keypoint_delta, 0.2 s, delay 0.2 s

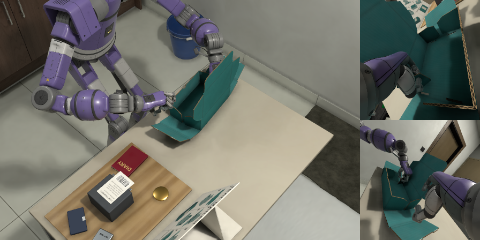R -85 1310 1114, 46 87 16, 82 -49 31, 29, tips 16 16 107, 16 78 108, 6 44 74, -10 40 66. L 124 1408 1283, 16 98 -8, 0 8 100, 0, tips 14 -37 106, 19 -51 108, 7 -45 58, -10 -43 56. Base. Camera 2246, -2 78 63, 100 3 0

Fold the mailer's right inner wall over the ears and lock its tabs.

R495493464500500495495506487t500500500i500500500m500500500r500500500 L505515501493502503493503503t506484490i504514488m499500505r500500500 B500500500
